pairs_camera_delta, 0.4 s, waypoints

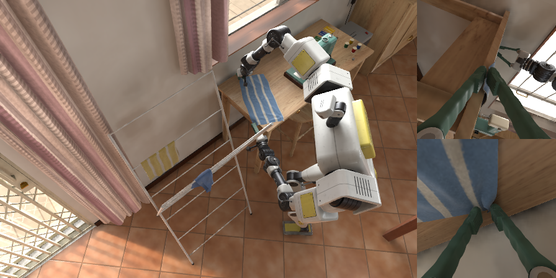R 239 -453 2172, -6 4 100, -98 19 -6, 16. L 303 -90 1980, -22 -75 62, -23 -58 -78, 2. Camera 2408, -4 -52 -85

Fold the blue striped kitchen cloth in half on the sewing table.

R: position x=-2 y=+2 z=+3 rotation rx=-0.4 ry=-0.5 rz=+0.2 grip=-16 | L: position x=+0 y=+1 z=+0 rotation rx=+0.1 ry=-0.2 rz=+0.0 grip=-2
